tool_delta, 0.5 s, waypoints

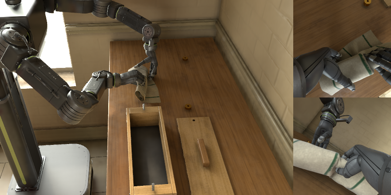R -23 838 1178, 67 69 27, 70 -71 9, 7, tips 12 24 104, 18 48 106, 4 38 104, -10 39 102, -23 43 91. L -17 843 1257, -64 67 -37, -72 -70 -2, 81, tips 13 10 103, 18 -90 104, 3 -90 105, -11 -90 102, -24 -88 86. Base. Camera 893, 0 62 78, 100 0 0

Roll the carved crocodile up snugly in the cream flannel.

R505495503539500508494t502514496i499489496m500499499r500500500l500500501 L500499500t500500500i500501500m500500500l500500500 B500500500
